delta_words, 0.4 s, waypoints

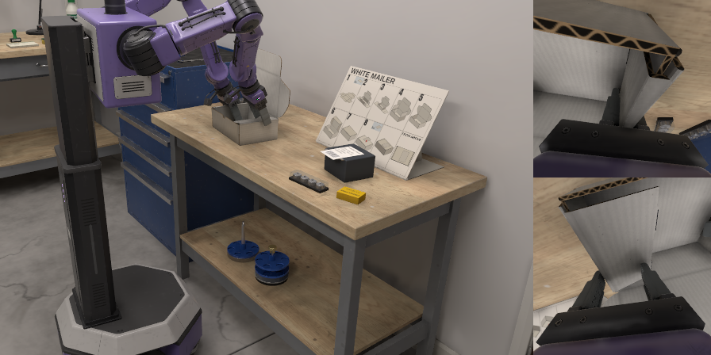R -4 586 1879, 33 90 28, -48 -10 87, 64. L -103 646 2060, 36 91 20, -48 0 87, 13. Base. Camera 670, 1 40 92, 100 -2 0

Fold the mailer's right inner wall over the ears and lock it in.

R right 11 down 40 near 18 tipnear 5 tipright 3 L right 2 down 6 tipaway 0 close 4 B500500500
